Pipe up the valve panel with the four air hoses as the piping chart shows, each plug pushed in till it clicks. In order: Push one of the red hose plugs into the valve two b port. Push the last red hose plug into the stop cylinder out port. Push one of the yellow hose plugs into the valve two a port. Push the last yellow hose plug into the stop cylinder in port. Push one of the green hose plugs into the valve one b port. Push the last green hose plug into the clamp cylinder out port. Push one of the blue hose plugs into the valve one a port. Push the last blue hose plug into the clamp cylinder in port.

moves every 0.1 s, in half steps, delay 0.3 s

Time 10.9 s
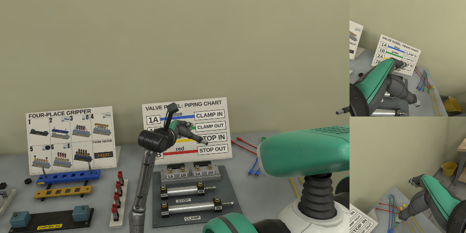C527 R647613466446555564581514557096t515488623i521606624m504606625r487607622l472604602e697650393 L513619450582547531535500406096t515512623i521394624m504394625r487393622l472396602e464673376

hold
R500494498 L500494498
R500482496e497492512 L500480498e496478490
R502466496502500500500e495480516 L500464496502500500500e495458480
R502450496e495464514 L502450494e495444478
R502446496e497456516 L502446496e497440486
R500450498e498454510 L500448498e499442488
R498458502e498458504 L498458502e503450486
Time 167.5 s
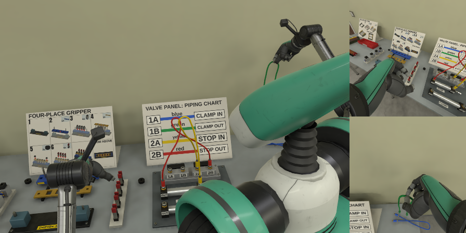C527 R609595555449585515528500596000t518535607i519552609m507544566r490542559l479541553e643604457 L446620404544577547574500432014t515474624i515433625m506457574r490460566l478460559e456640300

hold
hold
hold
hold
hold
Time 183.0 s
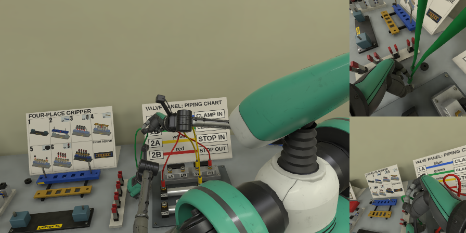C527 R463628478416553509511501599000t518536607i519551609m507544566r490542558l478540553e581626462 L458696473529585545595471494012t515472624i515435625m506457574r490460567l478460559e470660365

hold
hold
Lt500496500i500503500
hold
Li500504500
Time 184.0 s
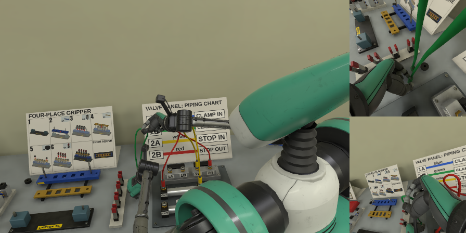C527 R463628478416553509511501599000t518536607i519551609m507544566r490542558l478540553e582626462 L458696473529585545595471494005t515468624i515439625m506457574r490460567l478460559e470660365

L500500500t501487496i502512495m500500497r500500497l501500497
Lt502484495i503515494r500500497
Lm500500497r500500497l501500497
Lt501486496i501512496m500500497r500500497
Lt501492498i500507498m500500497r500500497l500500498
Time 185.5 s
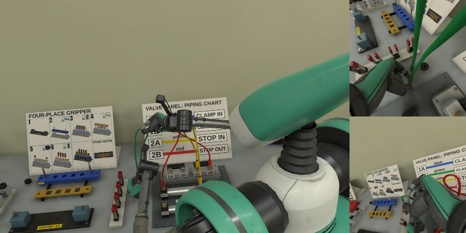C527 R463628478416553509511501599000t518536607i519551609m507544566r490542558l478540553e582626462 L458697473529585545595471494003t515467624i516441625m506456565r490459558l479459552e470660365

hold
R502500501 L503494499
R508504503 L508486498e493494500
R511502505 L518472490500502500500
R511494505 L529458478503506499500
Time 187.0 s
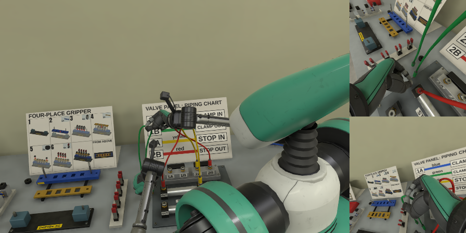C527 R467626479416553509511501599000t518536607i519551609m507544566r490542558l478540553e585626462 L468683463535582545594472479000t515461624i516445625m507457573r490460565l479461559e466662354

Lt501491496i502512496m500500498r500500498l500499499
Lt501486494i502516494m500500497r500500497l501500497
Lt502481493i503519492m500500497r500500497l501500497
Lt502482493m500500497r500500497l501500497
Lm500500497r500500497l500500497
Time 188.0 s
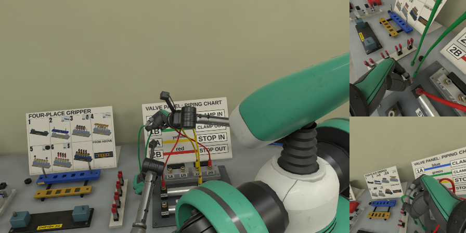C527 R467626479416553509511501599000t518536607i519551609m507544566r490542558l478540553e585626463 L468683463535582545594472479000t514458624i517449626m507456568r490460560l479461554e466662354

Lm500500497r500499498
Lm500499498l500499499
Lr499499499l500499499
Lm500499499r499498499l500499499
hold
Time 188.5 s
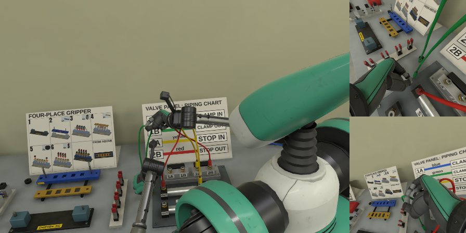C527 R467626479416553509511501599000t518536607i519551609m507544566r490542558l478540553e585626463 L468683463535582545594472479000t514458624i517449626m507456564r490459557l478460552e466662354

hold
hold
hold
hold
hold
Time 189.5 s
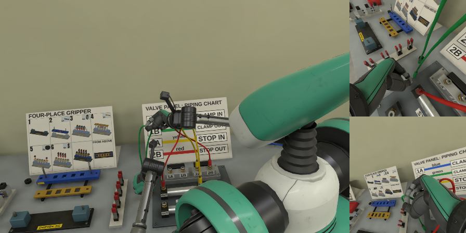C527 R467626479416553509511501599000t518536607i519551609m507544566r490542558l478540553e585626463 L468683463535582545594472479000t514458624i517449626m507455563r490457556l478458551e466662354

hold
hold
hold
hold
hold
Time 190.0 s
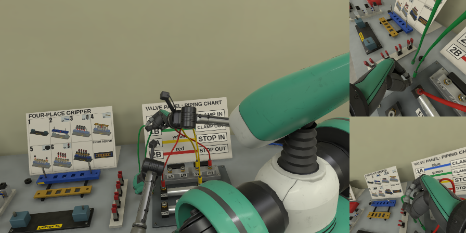C527 R467626479416553509511501599000t518536607i519551609m507544566r490542558l478540553e585626463 L468683463535582545594472479000t514458624i517449626m507455563r490457556l478458551e466662354

hold
hold
hold
hold
hold
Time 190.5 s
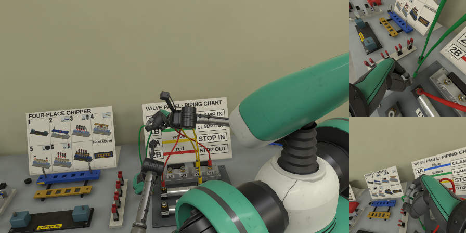C527 R467626479416553509511501599000t518536607i519551609m507544566r490542558l478540553e585626463 L468683463535582545594472479000t514458624i517449626m507455563r490457556l478458551e466662354

hold
hold
hold
hold
hold
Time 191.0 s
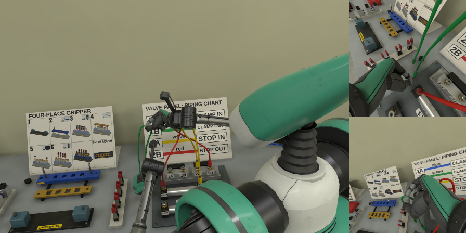C527 R467626479416553509511501599000t518536607i519551609m507544566r490542558l478540553e585626463 L468683463535582545594472479000t514458624i517449626m507455563r490457556l478458551e466662354

hold
hold
hold
hold
hold
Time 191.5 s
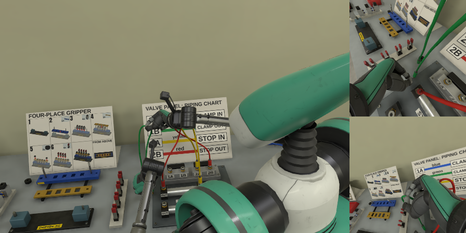C527 R467626479416553509511501599000t518536607i519551609m507544566r490542558l478540553e585626463 L468683463535582545594472479000t514458624i517449626m507455563r490457556l478458551e466662354

hold
hold
hold
hold
hold
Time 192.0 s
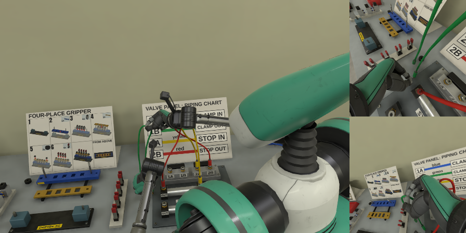C527 R467626479416553509511501599000t518536607i519551609m507544566r490542558l478540553e585626463 L468683463535582545594472479000t514458624i517449626m507455563r490457556l478458551e466662354

hold
hold
hold
hold
hold
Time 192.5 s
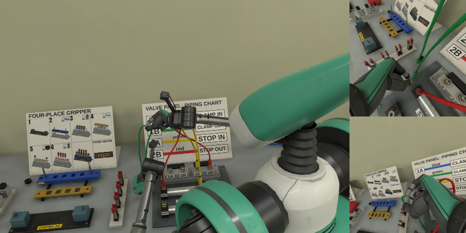C527 R467626479416553509511501599000t518536607i519551609m507544566r490542558l478540553e585626463 L468683463535582545594472479000t514458624i517449626m507455563r490457556l478458551e466662354

hold
hold
hold
hold
hold
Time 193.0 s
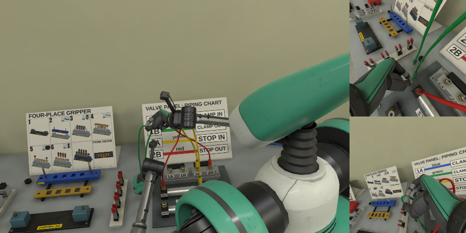C527 R467626479416553509511501599000t518536607i519551609m507544566r490542558l478540553e585626463 L468683463535582545594472479000t514458624i517449626m507455563r490457556l478458551e466662354

hold
hold
hold
hold
hold
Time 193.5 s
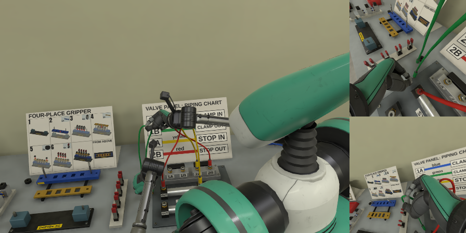C527 R467626479416553509511501599000t518536607i519551609m507544566r490542558l478540553e585626463 L468683463535582545594472479000t514458624i517449626m507455563r490457556l478458551e466662354

hold
hold
hold
hold
hold
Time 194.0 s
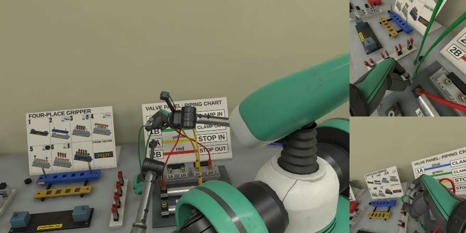C527 R467626479416553509511501599000t518536607i519551609m507544566r490542558l478540553e585626463 L468683463535582545594472479000t514458624i517449626m507455563r490457556l478458551e466662354

hold
hold
hold
hold
Lt502491496i501511495m500501503r500501502l500501501
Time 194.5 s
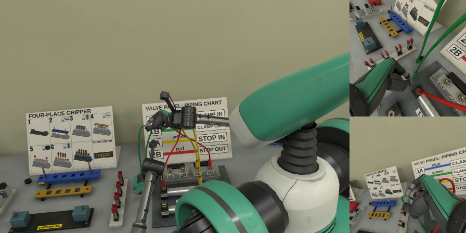C527 R467626479416553509511501599000t518536607i519551609m507544566r490542558l478540553e585626463 L468683463535582545594472479000t514458624i517449626m507455563r490457556l478458551e466662354

Lt501504499i499496499m500502507r500501503l501501503
Lt501514500i498485500m500501507r500502508l501502507
Lm500501508r500501505l501501505
Lt500511501m500500505
Lr500500502l500500502
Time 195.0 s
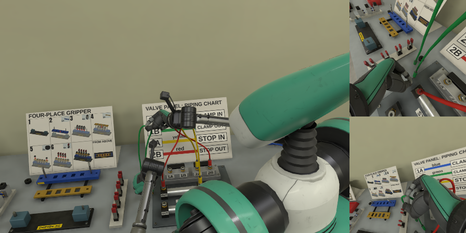C527 R467626479416553509511501599000t518536607i519551609m507544566r490542558l478540553e585626463 L468683463535582545594472479000t515462623i516445625m507457569r490459560l478460554e466662354

Lm500500501
L500498500r500500502l500500502
L498490496r500500502
L494482494500502500500
L484474492498504499500r500501501
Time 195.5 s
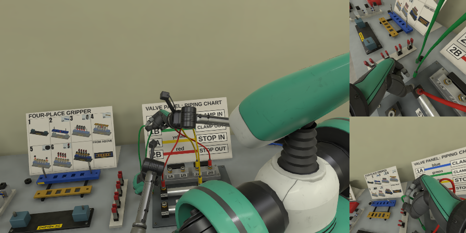C527 R467626479416553509511501599000t518536607i519551609m507544566r490542558l478540553e585626463 L468683463535582545594472479012t515473624i515434626m507457574r490459564l478461558e466662354

L473472490498506496500
L458480494497514493500
L450494503495522492500
L454508515495526490500
L471520526494530487500
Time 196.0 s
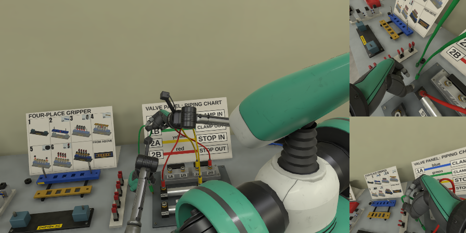C527 R467625479416553509511501599000t518536607i519551609m507544566r490542558l478540553e585626463 L463678461539582542592469474013t515473624i515434626m507457574r490460566l478460559e463659353

R500500500 L494528534493532486500
L511530538494532487500
L516536534496528488500
L514540526497522491500
L512540518497514493500
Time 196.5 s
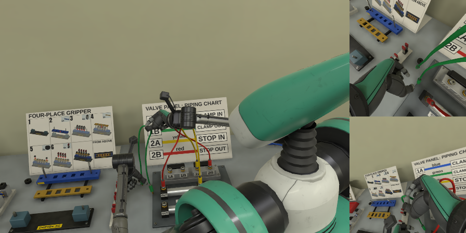C527 R467626479416553509511501599000t518536607i519551609m507544566r490542558l478540553e585626463 L458683467558578523577457453013t515473624i515434626m507457574r490460566l478460559e462654361

L514538511499508497500
L516534508e507502504
L516528505e504504501
L512518503
L511510502
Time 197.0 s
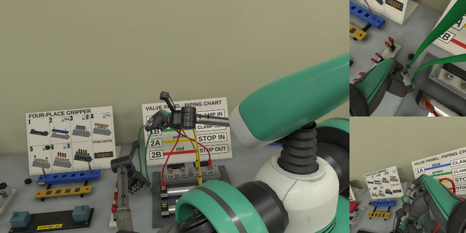C527 R467626479416553509511501599000t518536607i519551609m507544566r490542558l478540553e585626463 L462692471564575514568452445013t515473624i515434626m507457574r490460566l478460559e465654367

hold
hold
L500500500
hold
hold
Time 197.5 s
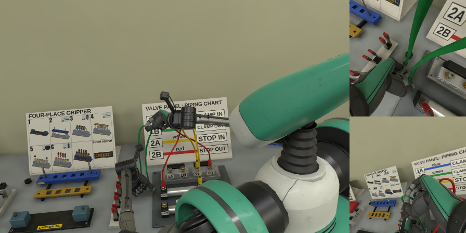C527 R467626479416553509511501599000t518536607i519551609m507544566r490542558l478540553e585626463 L464696472564576514569453445013t515473624i515434626m507457574r490460566l478460559e466654367

hold
hold
L502494497
L502490497t500497500i500503500
Lt500495500i501505500
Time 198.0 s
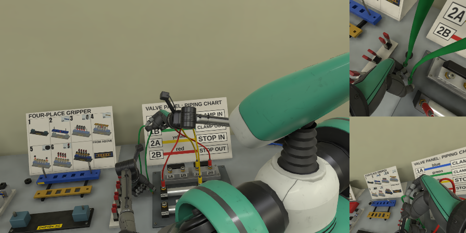C527 R467626479416553509511501599000t518536607i519551609m507544566r490542558l478540553e585626463 L464696472564576515569453445013t515473624i515434626m507457574r490460566l478460559e466654367

Lt500495500i501506500
Lt500495500i501506500
L501498498t500496500i500505500
Lt500499500i500502500
Lt501493498i501507497m500500499r500500499
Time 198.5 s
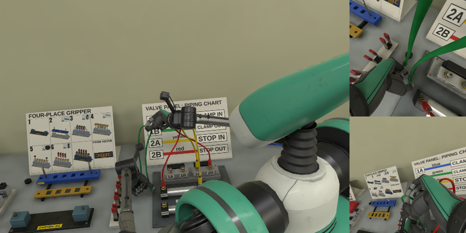C527 R467626479416553509511501599000t518536607i519551609m507544566r490542558l478540553e585626463 L464695472564575515569453445005t515468625i516440626m507457574r490460566l478460559e465654367

Lt501487496i502514495m500500497r500500497l501500498
Lt502483494i503517493
Lm500500497r500500497l501499497
Lt502483494i503517494m500500497r500500497
Lm500500497l500500498
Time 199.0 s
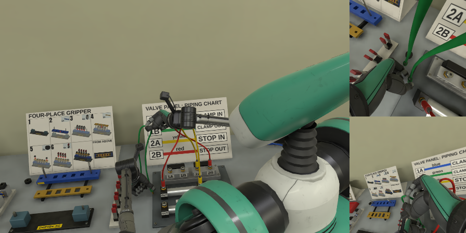C527 R467626479416553509511501599000t518536607i519551609m507544566r490542558l478540553e585626463 L464695472564576515569453445002t515467624i516442625m507457572r490460564l479460558e465655367

Lm500500497r500500497l500500498
L500498500
R500498500 L500494500500502500500m500500497r500499497l500499498
R501496503 L500488500502506501500
R501492506 L503478502506510502500i503518493m500500497r500499498l500499498
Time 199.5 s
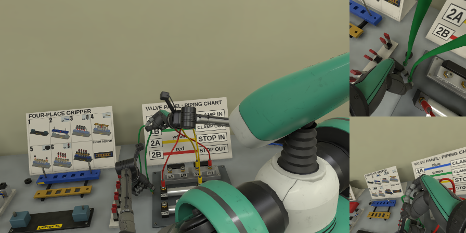C527 R467626479416553509511501599000t518536607i519551609m507544566r490542558l478540553e585626463 L464695472564576515569453445002t515466624i516442626m507457568r490460560l479460554e465655367

R501488510 L505470503511516502500
R500486514 L509464508515522503500
R499486516 L511464509518526505500m500499499r500499499l500500499
R498486518 L515464514520530506500
R497486519 L516464515520532506500
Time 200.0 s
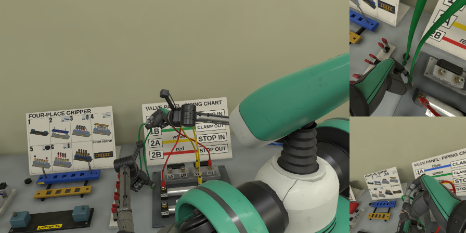C527 R467624481416553509511501599000t518536607i519551609m507544566r490542558l478540553e585626463 L465690472564576512564456436002t515466624i517442626m507456564r490459557l478458552e465654366

R498486518 L520466518521532504500m500499499r500499499
R500488519 L520468518521532504500
R501490517 L524470518521532504500
R502496518 L530470517521530504500
R502502518 L538472515521530504500
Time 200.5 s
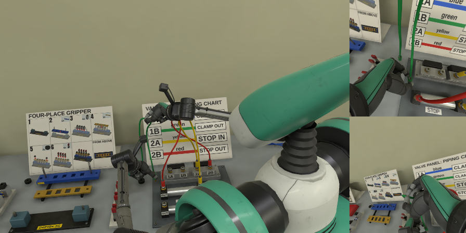C527 R466620486416553509511501599000t518536607i519551609m507544566r490542558l478540553e584623463 L470680477564577508542474413002t515466624i517442626m507455563r490458556l478458551e464652369

R502506518 L541472517520530506500
R502510516 L546474521518530505500t502487496i501516494
R501514510e506500502 L549480524517526504500t502492498i500510496r499499500
R501518506 L549486527513518502500t501494499i500509497
R503518502 L552494529509512501500t501493498m500500501
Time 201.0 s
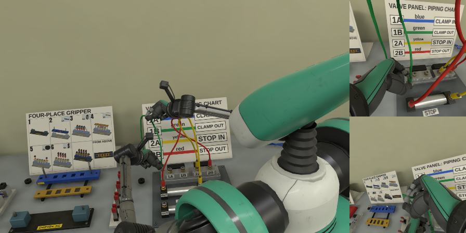C527 R466621491416553509511501599000t518535607i519551608m507544566r490542558l478540553e585624463 L480673481562579504516493402002t515466624i517442626m507455562r490458556l478458551e467651373

R504522501 L554502530i501508497
R503522499 L551508531502502501500
R500522500 L544512524
R500518500t500506497i501495497m500500499 L535512516t499493498i501508497
R500512500r500501499l501501499 L523512508t499494499i501508498
